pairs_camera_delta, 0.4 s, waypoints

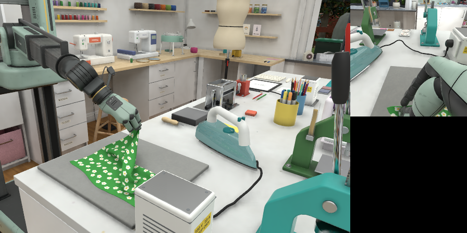R -116 37 859, 36 68 64, 68 28 -68, 1, tips 15 28 124, 19 42 122, 7 45 62, -10 43 55. Camera 450, 3 -94 -35

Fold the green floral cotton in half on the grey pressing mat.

position x=-32 y=-8 z=+6 rotation rx=+1.9 ry=-3.0 rz=-2.4 grip=-1 thumb thumb_x=+1 thumb_y=+5 thumb_z=-1 index index_x=+0 index_y=-2 index_z=-1 middle middle_x=+0 middle_y=-1 middle_z=+1 ring ring_x=+0 ring_y=-1 ring_z=+0
